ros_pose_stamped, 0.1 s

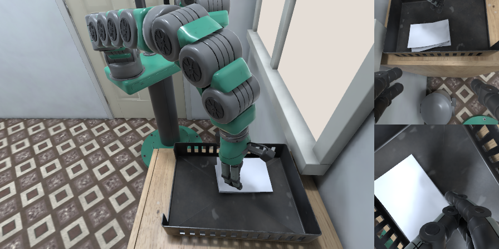R 830 -329 884, 15 7 -99, 21 -98 -4, 0, tips 0 27 140, 12 20 155, -12 19 155. L 658 -195 990, 43 -25 -87, -73 -66 -17, 92, tips 0 55 145, 12 -54 146, -12 -54 146. Camera 964 -591 1326, -57 46 -68, 68 73 -7
right_pose: {position: {x: 0.8303, y: -0.3289, z: 0.8842}, orientation: {x: -0.991, y: -0.103, z: -0.080, w: 0.026}}
right_gripper: {position: 0.0000}
right_thumb: {thumb_x: 0.0000, thumb_y: 0.0267, thumb_z: 0.1402}
right_index: {index_x: 0.0115, index_y: 0.0198, index_z: 0.1548}
right_middle: {middle_x: -0.0115, middle_y: 0.0194, middle_z: 0.1548}
left_pose: {position: {x: 0.6581, y: -0.1947, z: 0.9902}, orientation: {x: 0.875, y: -0.411, z: 0.256, w: 0.024}}
left_gripper: {position: 0.0923}
left_thumb: {thumb_x: 0.0000, thumb_y: 0.0555, thumb_z: 0.1448}
left_index: {index_x: 0.0115, index_y: -0.0541, index_z: 0.1464}
left_middle: {middle_x: -0.0115, middle_y: -0.0537, middle_z: 0.1464}

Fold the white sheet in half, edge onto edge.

right_pose: {position: {x: 0.8299, y: -0.3176, z: 0.8792}, orientation: {x: -0.969, y: -0.237, z: -0.066, w: -0.036}}
right_thumb: {thumb_x: 0.0000, thumb_y: 0.0338, thumb_z: 0.1352}
right_index: {index_x: 0.0115, index_y: 0.0133, index_z: 0.1545}
right_middle: {middle_x: -0.0115, middle_y: 0.0142, middle_z: 0.1528}
left_pose: {position: {x: 0.6584, y: -0.1935, z: 0.9901}, orientation: {x: 0.876, y: -0.411, z: 0.254, w: 0.023}}
left_thumb: {thumb_x: 0.0000, thumb_y: 0.0553, thumb_z: 0.1449}
left_index: {index_x: 0.0115, index_y: -0.0543, index_z: 0.1463}
left_middle: {middle_x: -0.0115, middle_y: -0.0538, middle_z: 0.1459}
